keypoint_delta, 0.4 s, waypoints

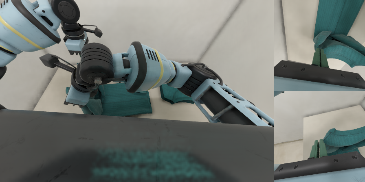R -235 293 153, -70 71 -4, -6 -1 100, 4. L -252 305 366, -14 99 -2, 8 -1 -100, 2. Base. Camera 1374, 0 85 53, 100 0 0

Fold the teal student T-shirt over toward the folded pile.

R526507502500501497500501506 L526506502499501504500501495 B500500500
